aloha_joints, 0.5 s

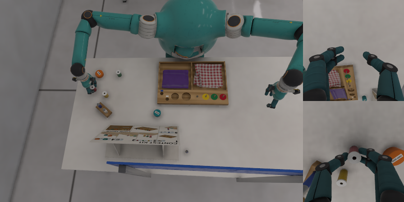R joints 137 126 -121 99 -83 79 -2, 354 -593 36, 0 0 -100, -100 0 0, 21, tips 0 -19 145, 12 20 146, -12 18 146. L joints 107 100 -64 103 -75 98 21, 469 401 165, 1 1 -100, 99 -17 0, 46, tips 0 32 145, 12 -31 147, -12 -31 147. Torso joints 369. Base. Camera 884 -85 1216, -35 -10 -93, -5 99 -9
[1.870, 1.740, -1.123, 1.799, -1.301, 1.714, 0.375, 0.37, 0.000, 0.032, 0.145, 0.012, -0.031, 0.147, -0.012, -0.031, 0.147, 2.388, 2.207, -2.114, 1.735, -1.449, 1.383, -0.041, 0.17, 0.000, -0.019, 0.145, 0.012, 0.020, 0.146, -0.012, 0.018, 0.146, 0.369, 0.000, 0.000, 0.000]

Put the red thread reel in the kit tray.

[1.876, 1.742, -1.118, 1.798, -1.299, 1.722, 0.375, 0.36, 0.000, 0.032, 0.146, 0.012, -0.031, 0.147, -0.012, -0.030, 0.147, 2.401, 2.222, -2.005, 1.737, -1.441, 1.500, -0.036, 0.05, 0.000, -0.010, 0.142, 0.012, 0.011, 0.144, -0.012, 0.013, 0.145, 0.367, 0.000, 0.000, 0.000]
